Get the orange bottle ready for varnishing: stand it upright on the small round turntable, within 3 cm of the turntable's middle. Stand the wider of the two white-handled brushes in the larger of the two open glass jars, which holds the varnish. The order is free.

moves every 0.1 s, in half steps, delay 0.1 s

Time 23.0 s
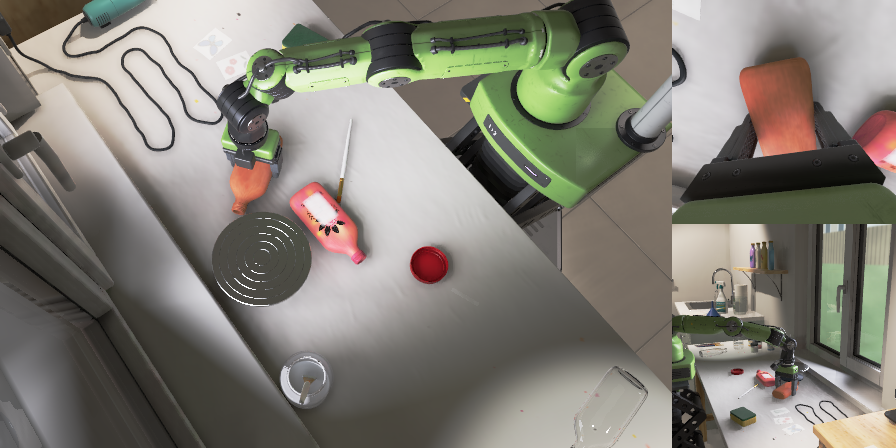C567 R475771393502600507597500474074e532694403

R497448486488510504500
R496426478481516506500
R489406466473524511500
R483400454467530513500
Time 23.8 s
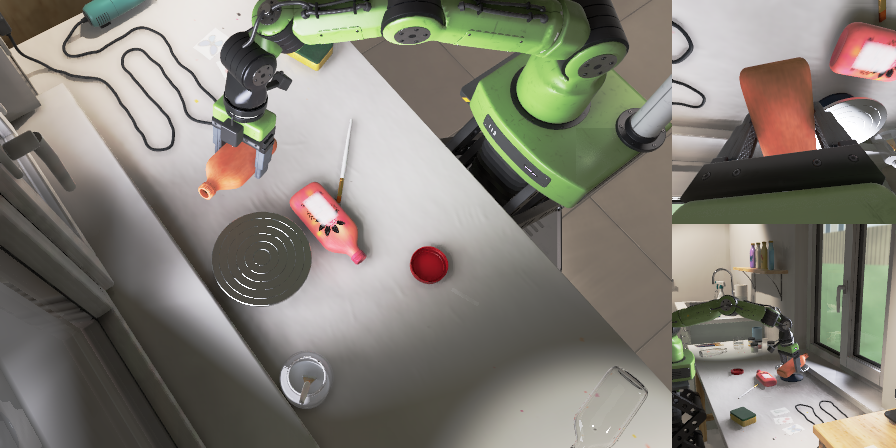C567 R470741379483595474583500444074e539663404

R497446437470532526500
R497454437472532527500
R499462438473532528500
R502468441474532531500
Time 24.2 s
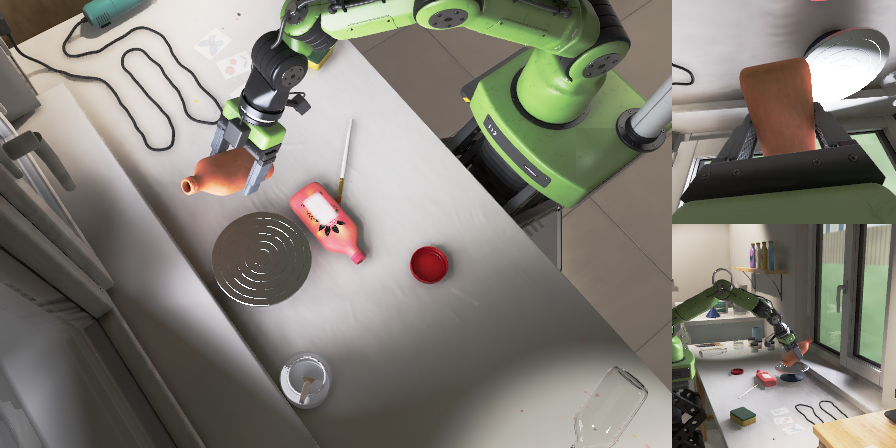C567 R469731365458582461568500426074e548650397

R505476443477532533500e540474442
R509482445479532534500
R511490449482532534500
R513496453483532535500
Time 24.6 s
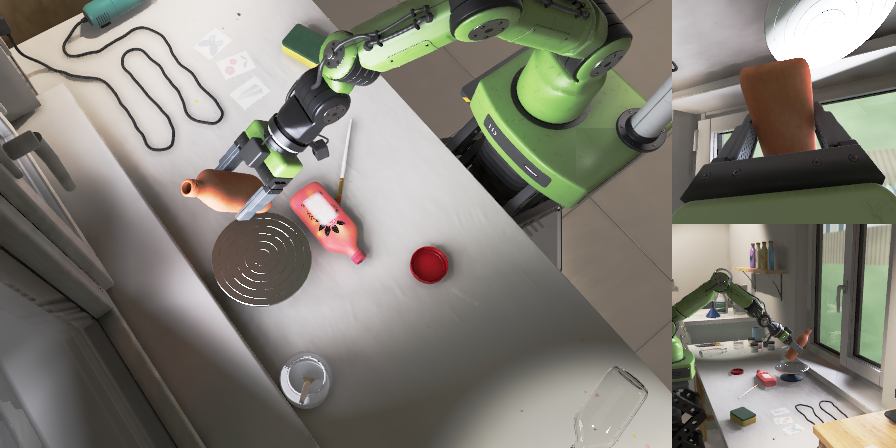C567 R470727353432563462548499412074e556646384

R514502459487528533500
R515504464488526531500
R515506471491524530500
R518510478493524527500
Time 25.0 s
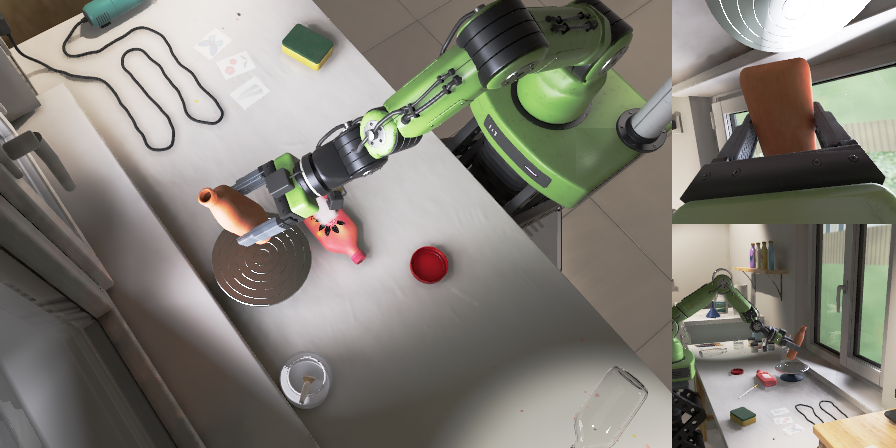C567 R473728346415544471532499405074e560651373

R519512484493524527500
R521514488495524528500
R521516490496524531500
R522516493497524529500
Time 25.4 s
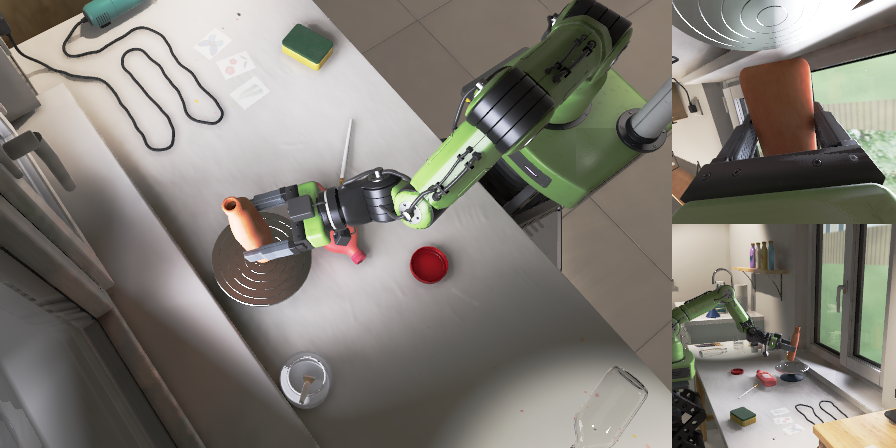C567 R477731341405526484516500401074e565665357

R518514495497520525500
R514510500499514516500
R508506503499508509500
R502500504499502504500
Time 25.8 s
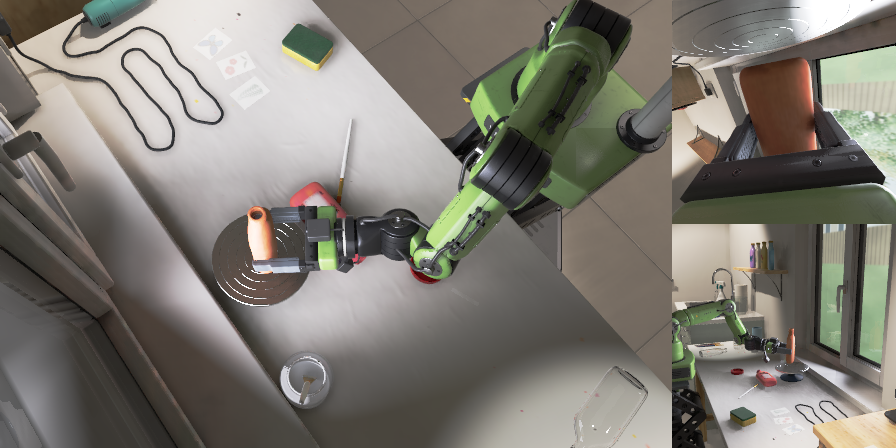C567 R481735339400509498502500400074e570684348

hold
hold
hold
hold
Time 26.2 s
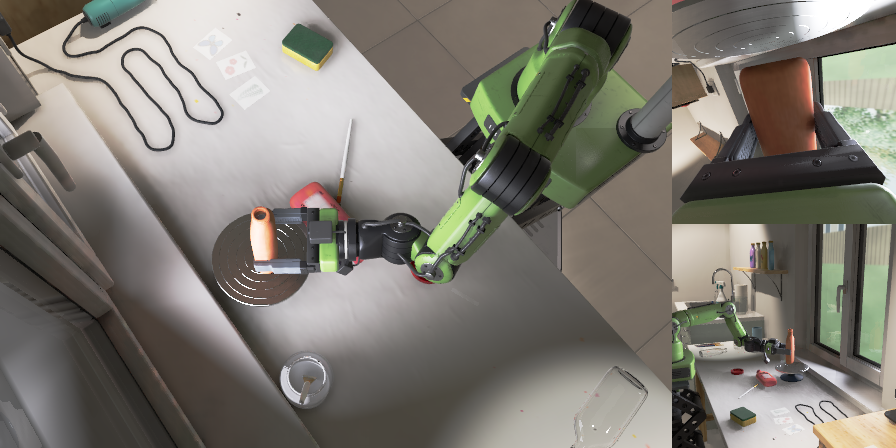C567 R481735339400508498502499400074e570684348

R499498504
R498498506
hold
hold
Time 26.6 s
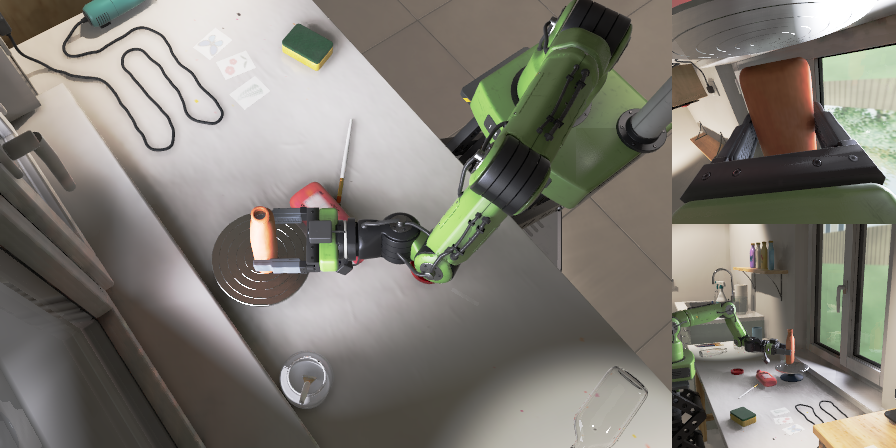C567 R480735340400508498502500400074e570684348

hold
R501498503
R501504503
R501508503
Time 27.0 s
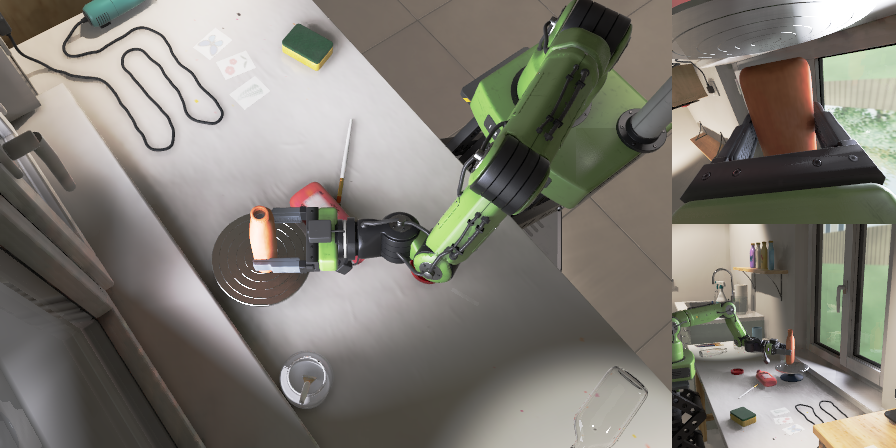C567 R480735340400508498502500400074e570684348

R501508503
R502508501
R502508504
R502508504
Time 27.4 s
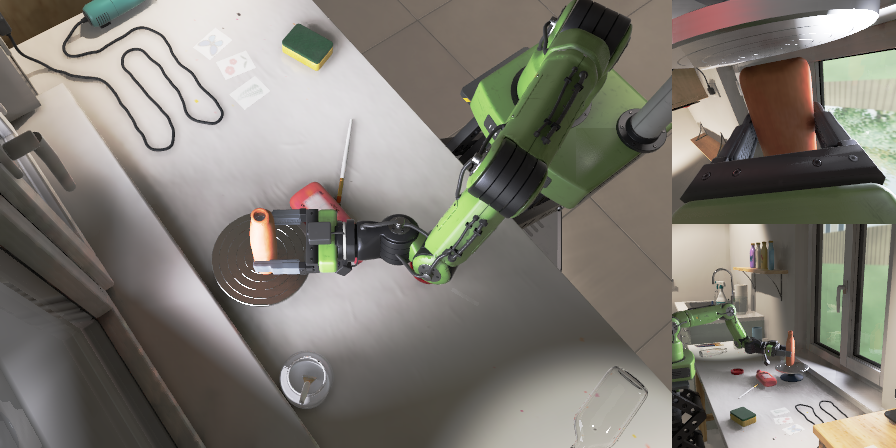C567 R480737340400508498502500400074e570687348

R501508503
R500510500
R500510500
R501496503
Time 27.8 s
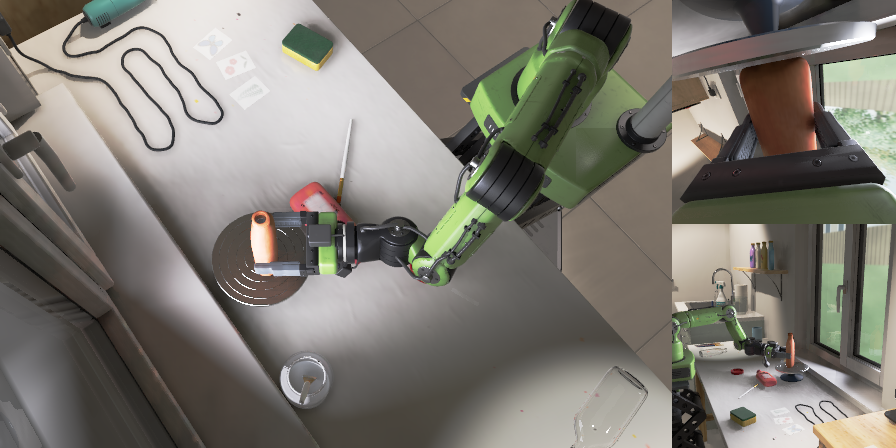C567 R480740340400507498502500400074e570689347

hold
hold
hold
hold
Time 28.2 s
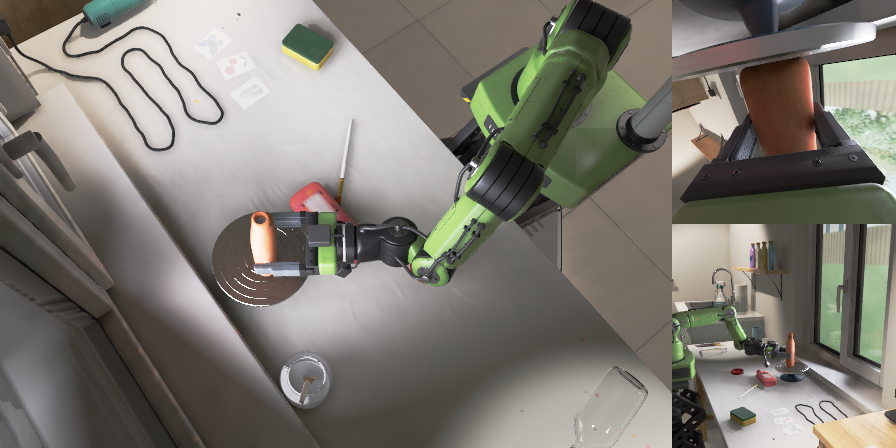C567 R480740340400508498502500400074e570689347

hold
R499496502500500500520
R500498500
hold
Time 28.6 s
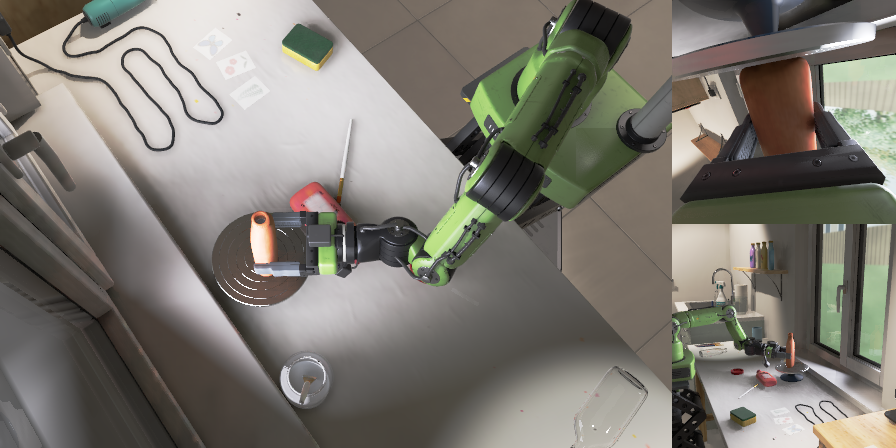C567 R480740340400508498502500400074e570689347

hold
hold
hold
hold
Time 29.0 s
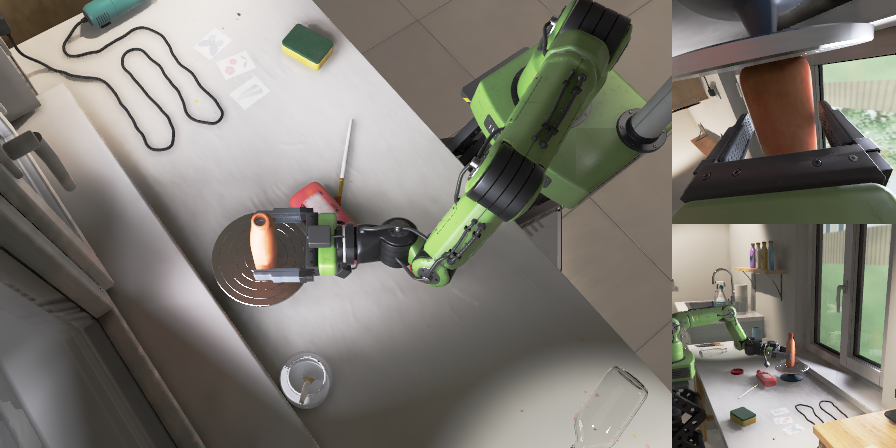C567 R480740339400508498502500400093e570689347

R505496503
R511492505
R522484503
R533476501e530478484
